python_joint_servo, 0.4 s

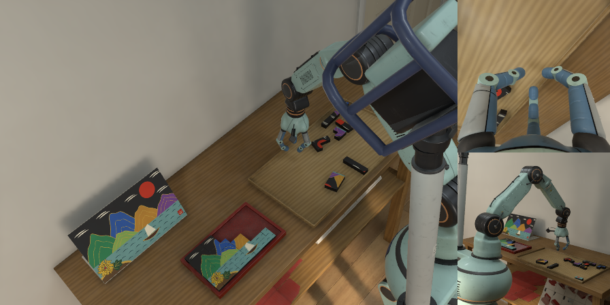R joints 8 35 97 9 39 -20, 512 -57 66, 4 7 -100, 99 9 5, 34, tips 0 -25 146, 21 12 146, -22 12 146. Torso joints 278. Base. Camera -226 748 1221, 56 -40 -73, -69 -71 -13
arm.servo_j([0.144, 0.604, 1.697, 0.154, 0.684, -0.352])
arm.gripper.move(0.034)
arm.move_thumb(0.000, -0.025, 0.146)
arm.move_index(0.021, 0.012, 0.146)
arm.move_middle(-0.022, 0.012, 0.146)
torso.move(0.278)
base.move(0.000, 0.000, 0.000)

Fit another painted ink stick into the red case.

arm.servo_j([0.337, 0.688, 1.528, 0.109, 0.797, -0.869])
arm.move_index(0.022, 0.012, 0.146)
